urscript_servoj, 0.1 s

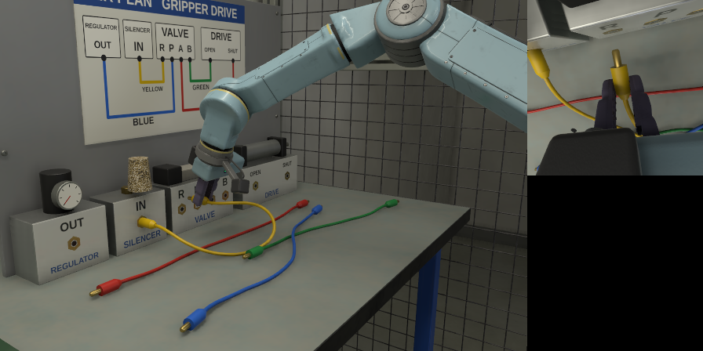R joints 15 56 34 72 -58 47 18, 767 27 84, 39 0 -92, 1 -100 1, 15. Torso joints 535. Base. Camera 140 681 324, 58 -79 -21, -81 -59 0
servoj([0.2560, 0.9742, 0.5916, 1.2587, -1.0049, 0.8277, 0.3208])
rq_move(201)
set_torso([0.535])
set_base([0.000, 0.000, 0.0000])

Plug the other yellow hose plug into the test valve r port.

servoj([0.2415, 1.0159, 0.5729, 1.2345, -1.0101, 0.8005, 0.3331])
rq_move(255)
